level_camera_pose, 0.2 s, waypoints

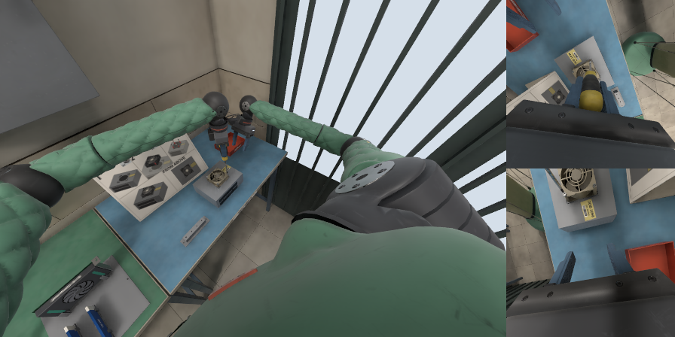R -71 606 653, -25 91 -34, -81 0 58, 60. L -124 507 513, 0 100 0, 23 0 -97, 29. Base. Head -38 50. Camera 770, 0 77 64, 100 0 0
R482652413475591466419500558060 L469627378500600500523500403029 B500500500 E500500

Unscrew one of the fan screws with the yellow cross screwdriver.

L469627378500600500523500403000
